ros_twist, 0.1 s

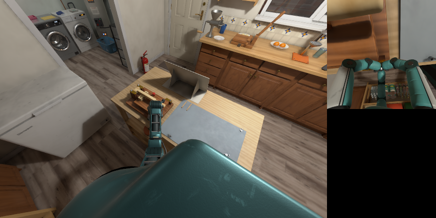R 394 -376 69, 0 0 -100, -79 61 -1, 8, tips 0 -11 136, 9 5 138, -14 8 136. Base. Head -53 54. Camera 73 -60 791, 35 -47 -81, -80 -60 0

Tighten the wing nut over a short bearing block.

twist: {linear: {x: 0.000, y: 0.000, z: 0.000}, angular: {x: 0.00, y: 0.00, z: 0.00}}
gripper: {position: 0.008}
thumb: {thumb_x: 0.000, thumb_y: -0.030, thumb_z: 0.016}
index: {index_x: 0.040, index_y: 0.015, index_z: 0.025}
middle: {middle_x: -0.035, middle_y: 0.020, middle_z: 0.020}
cmd_vel: {linear: {x: 0.000, y: 0.000}, angular: {z: 0.00}}
head: {pan: 0.00, tilt: 0.00}
